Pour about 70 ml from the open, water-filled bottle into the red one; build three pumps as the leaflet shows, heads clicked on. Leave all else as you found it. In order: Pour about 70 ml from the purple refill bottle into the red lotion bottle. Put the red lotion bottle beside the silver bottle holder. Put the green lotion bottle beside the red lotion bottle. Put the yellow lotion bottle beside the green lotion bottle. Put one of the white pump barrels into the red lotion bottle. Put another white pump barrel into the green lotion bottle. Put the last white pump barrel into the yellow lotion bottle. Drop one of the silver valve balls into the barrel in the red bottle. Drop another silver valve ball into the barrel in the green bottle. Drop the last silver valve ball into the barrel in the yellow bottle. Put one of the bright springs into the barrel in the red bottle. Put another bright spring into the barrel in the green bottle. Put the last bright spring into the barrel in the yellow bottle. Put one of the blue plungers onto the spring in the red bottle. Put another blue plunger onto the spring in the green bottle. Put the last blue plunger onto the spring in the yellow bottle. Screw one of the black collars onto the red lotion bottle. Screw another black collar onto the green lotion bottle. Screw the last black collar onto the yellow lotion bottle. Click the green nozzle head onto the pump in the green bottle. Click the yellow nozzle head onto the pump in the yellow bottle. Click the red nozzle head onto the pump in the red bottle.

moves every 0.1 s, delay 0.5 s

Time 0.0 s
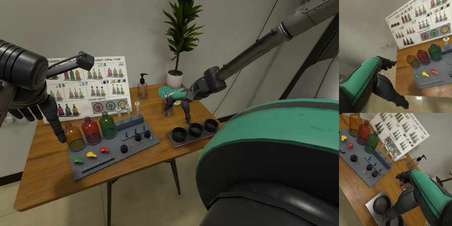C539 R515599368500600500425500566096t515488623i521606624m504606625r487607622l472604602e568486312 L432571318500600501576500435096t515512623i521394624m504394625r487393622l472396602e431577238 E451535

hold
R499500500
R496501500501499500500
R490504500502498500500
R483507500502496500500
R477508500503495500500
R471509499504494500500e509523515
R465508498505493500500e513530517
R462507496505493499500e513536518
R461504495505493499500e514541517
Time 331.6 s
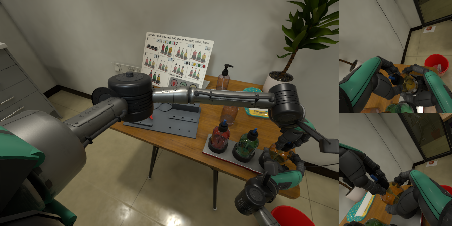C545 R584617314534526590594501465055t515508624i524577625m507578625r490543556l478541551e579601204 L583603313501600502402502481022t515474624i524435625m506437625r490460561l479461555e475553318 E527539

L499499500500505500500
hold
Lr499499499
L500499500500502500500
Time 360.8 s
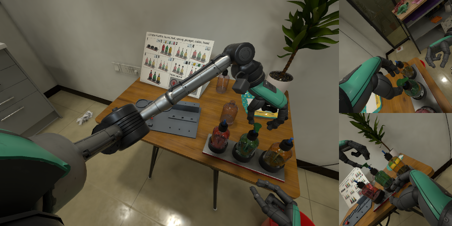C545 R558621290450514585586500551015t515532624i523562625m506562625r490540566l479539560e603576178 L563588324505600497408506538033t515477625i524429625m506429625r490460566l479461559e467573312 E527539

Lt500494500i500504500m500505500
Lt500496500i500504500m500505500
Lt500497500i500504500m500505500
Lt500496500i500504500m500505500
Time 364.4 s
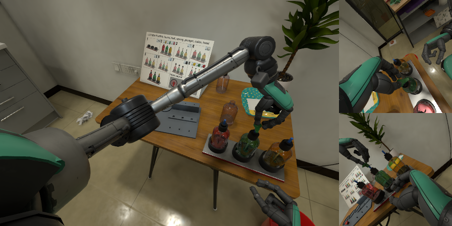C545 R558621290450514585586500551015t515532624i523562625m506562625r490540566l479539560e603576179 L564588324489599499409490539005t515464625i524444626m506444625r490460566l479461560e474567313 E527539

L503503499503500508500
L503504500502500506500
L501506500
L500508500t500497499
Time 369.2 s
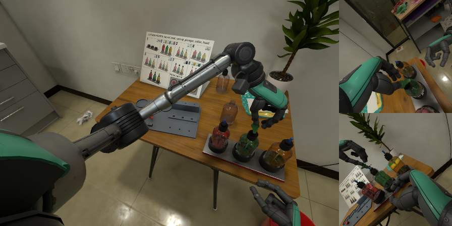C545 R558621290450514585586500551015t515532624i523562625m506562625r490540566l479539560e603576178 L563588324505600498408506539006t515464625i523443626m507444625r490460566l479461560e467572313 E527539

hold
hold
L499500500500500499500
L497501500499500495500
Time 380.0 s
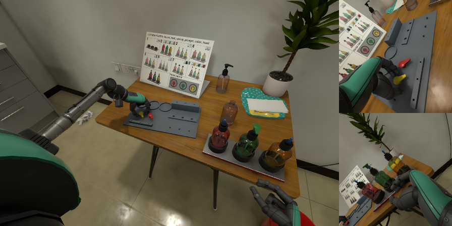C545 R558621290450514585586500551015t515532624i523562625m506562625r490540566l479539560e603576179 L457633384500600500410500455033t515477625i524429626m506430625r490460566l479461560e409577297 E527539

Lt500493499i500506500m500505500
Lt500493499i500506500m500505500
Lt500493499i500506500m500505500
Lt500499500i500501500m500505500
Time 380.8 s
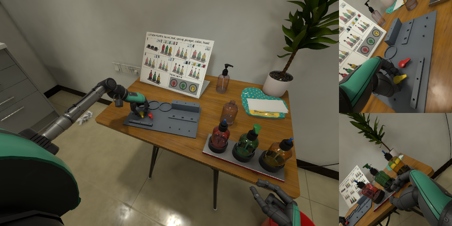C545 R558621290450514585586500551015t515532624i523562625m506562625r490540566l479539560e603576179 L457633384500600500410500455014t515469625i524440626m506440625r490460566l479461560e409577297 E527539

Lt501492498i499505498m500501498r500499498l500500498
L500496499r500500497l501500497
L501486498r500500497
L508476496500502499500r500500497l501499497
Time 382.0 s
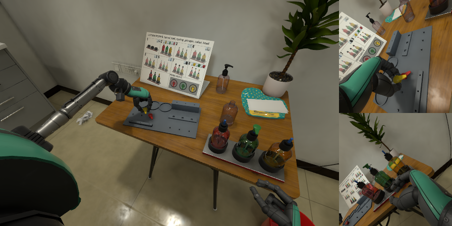C545 R558621290450514585586500551015t515532624i523562625m506562625r490540566l479539560e603576179 L465622380501600500408501461008t514467624i524441626m506446625r490460560l479460555e406574297 E527539

L545479476499509499500
L545479476499510499500
L545479476499510499500
L545479475499510499500
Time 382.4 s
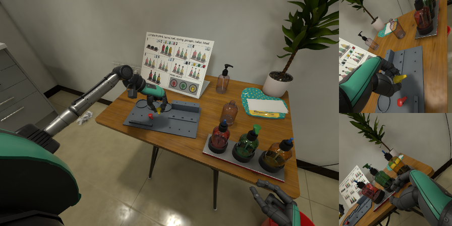C545 R558621290450514585586500551015t515532624i523562625m506562625r490540566l479539560e603576178 L481614371501600499404501473008t514467624i524442626m506446625r490459560l479459553e409575299 E527539

L545479476500509500500
L545479476500509500500
L545479476499509499500
L545480475499509499500
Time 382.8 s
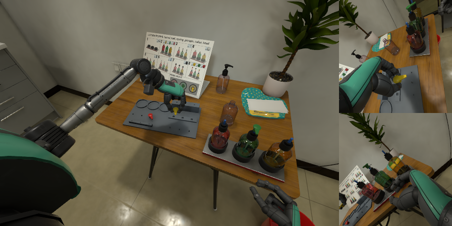C545 R558621290450514585586500551015t515532624i523562625m506562625r490540566l479539560e603576178 L502604359502600498401502488008t514467624i524442626m506446625r490459560l479459553e417576304 E527539

L545481475499509499500
L546484475499510499500
L547488475499510499500
L548491474500509499500
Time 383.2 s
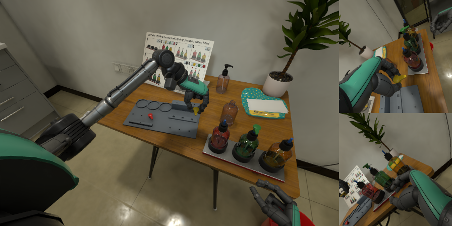C545 R558621290450514585586500551015t515532624i523562625m506562625r490540566l479539560e603576178 L518597351502600498400502499008t514467624i524442626m506446625r490459560l479459553e429577309 E527539

L548494474500509500500
L548496474500509500500
L548496474499509499500
L547497474499509499500
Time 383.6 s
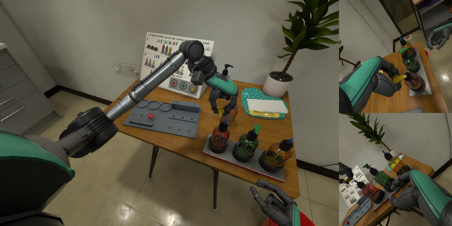C545 R558621290450514585586500551015t515532624i523562625m506562625r490540566l479539560e603576179 L540589339502600495401503515008t514467624i524442626m506446625r490459560l479459553e445575313 E527539

L546498475500509499500
L541500478500508499500
L534501482500506499500
L524504488500504499500e519490495
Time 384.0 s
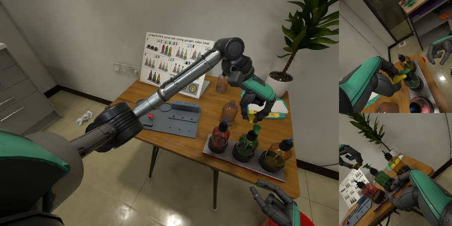C545 R558621290450514585586500551015t515532624i523562625m506562625r490540566l479539560e603576178 L560586328501600494404503528008t514467624i524442626m506446625r490459560l479459553e463572314 E527539

L515508492e508492500
L507508497500501499500e501495502
L502504499
hold
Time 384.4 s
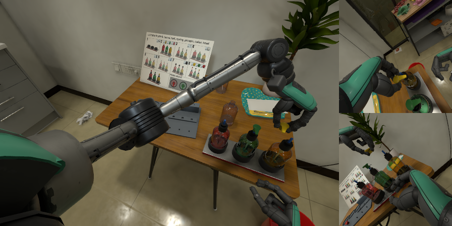C545 R558621290450514585586500551015t515532624i523562625m506562625r490540566l479539560e603576179 L578586318501600493408503540008t514467624i524442626m506446625r490459560l479459553e480567310 E527539

hold
hold
L501504499500497500500
L502507499499494499500
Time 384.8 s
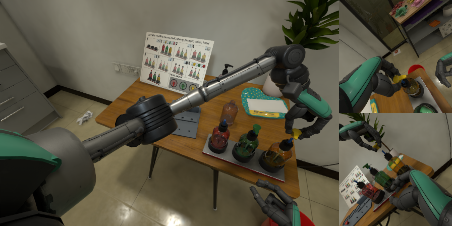C545 R558621290450514585586500551015t515532624i523562625m506562625r490540566l479539560e603576178 L584589315501600493410504543008t514467624i524442626m506446625r490459560l479459553e485563309 E527539

L501508499499494499500
L500507499500497500500
L500506499
L500505499
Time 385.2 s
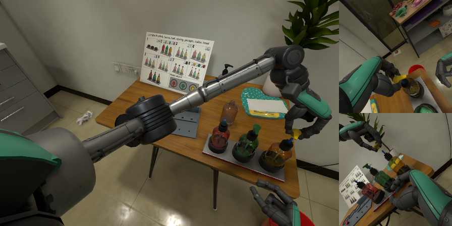C545 R558621290450514585586500551015t515532624i523562625m506562625r490540566l479539560e603576178 L584589315502600493410504542008t514467624i524442626m506446625r490459560l479459553e485563309 E527539

L500503500
hold
hold
hold
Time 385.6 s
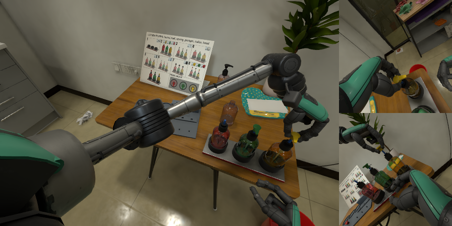C545 R558621290450514585586500551015t515532624i523562625m506562625r490540566l479539560e603576178 L584592314503600492407505536008t514467624i524442626m506446625r490459560l479459553e483566309 E527539

hold
L501500500
L501501500
hold
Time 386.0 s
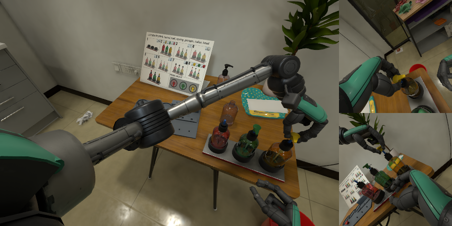C545 R558621290450514585586500551015t515532624i523562625m506562625r490540566l479539560e603576179 L584593314502600493407505537007t514466624i524442626m506446624r490459560l479459553e484566308 E527539

hold
L500501500
L500500500
L500497500
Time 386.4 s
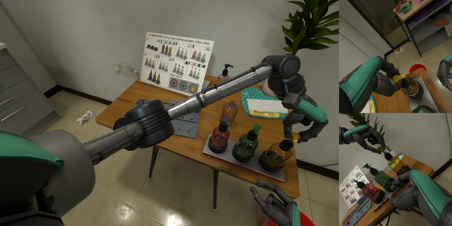C545 R558621290450514585586500551015t515532624i523562625m506562625r490540566l479539560e603576179 L585593314502600493407505537007t514466624i524442626m506446624r490459560l479459553e484566308 E527539

L500496500
hold
hold
hold
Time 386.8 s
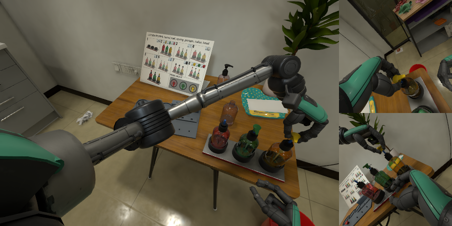C545 R558621290450514585586500551015t515532624i523562625m506562625r490540566l479539560e603576179 L585593314502600493407505537007t514466624i524442626m506446624r490459560l479459553e484566308 E527539

hold
L500500500
L500501499
L500502499
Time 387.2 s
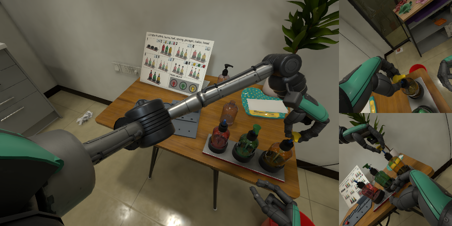C545 R558621290450514585586500551015t515532624i523562625m506562625r490540566l479539560e603576178 L585592314502600493407505537007t514466624i524442626m506446624r490459560l479459553e484566308 E527539

L500503500
hold
hold
hold
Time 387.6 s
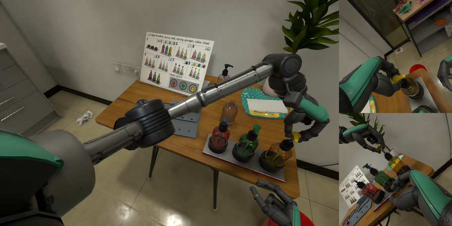C545 R558621290450514585586500551015t515532624i523562625m506562625r490540566l479539560e603576178 L585592314502600493407505537007t514466624i524442626m506446624r490459560l479459553e484566308 E527539

Lt501497499i500502499
Lt500501500i500501500m500501500
Li500499500m500499500
Lt500502500i500498500m500498500
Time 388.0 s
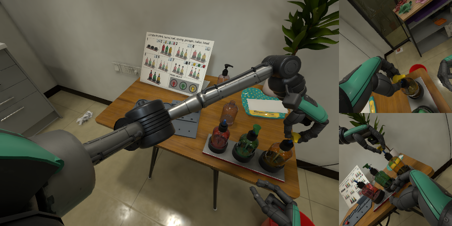C545 R558621290450514585586500551015t515532624i523562625m506562625r490540566l479539560e603576179 L585593314502600493407505537007t514466624i524442626m506446624r490459560l479459553e484566308 E527539

Lt500502500i500497500m500497500
Lt500503500i500497500m500496500
Lt501508500i500491500m500488501r500500502l500500502
Lt501509500i500490500m500486501r500500503l500501504
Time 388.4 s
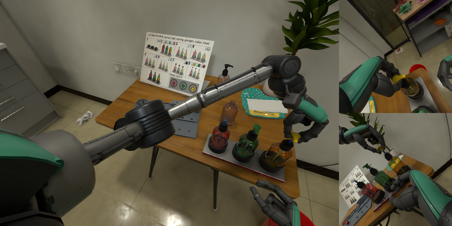C545 R558621290450514585586500551015t515532624i523562625m506562625r490540566l479539560e603576179 L585593314502600493407505537008t514467624i524442626m506447624r490459560l479459553e484566308 E527539

Lt501506500r499500503
Ll500502503
Lr500500502l500501502
Lr500500502
